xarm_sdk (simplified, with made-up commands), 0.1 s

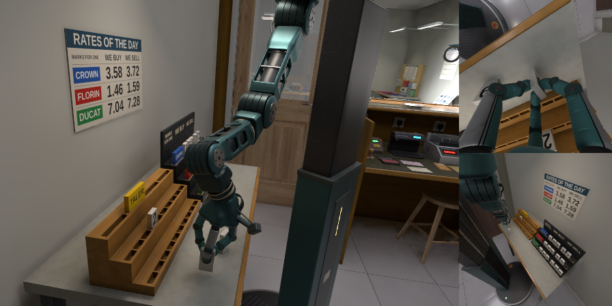R -34 439 66, 15 13 -98, 41 89 19, 13, tips 0 -14 151, 15 9 152, -12 7 150. Base. Camera -436 857 503, 62 -72 -31, -74 -67 7
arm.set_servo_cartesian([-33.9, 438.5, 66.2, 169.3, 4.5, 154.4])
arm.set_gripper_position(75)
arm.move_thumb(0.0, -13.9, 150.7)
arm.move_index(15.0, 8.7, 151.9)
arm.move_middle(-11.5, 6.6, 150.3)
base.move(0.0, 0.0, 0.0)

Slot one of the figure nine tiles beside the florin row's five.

arm.set_servo_cartesian([-12.3, 462.0, 86.6, 159.7, 2.9, 156.8])
arm.set_gripper_position(1)
arm.move_thumb(0.0, -10.2, 148.6)
arm.move_index(4.5, 2.9, 146.3)
arm.move_middle(-5.3, 3.3, 146.8)
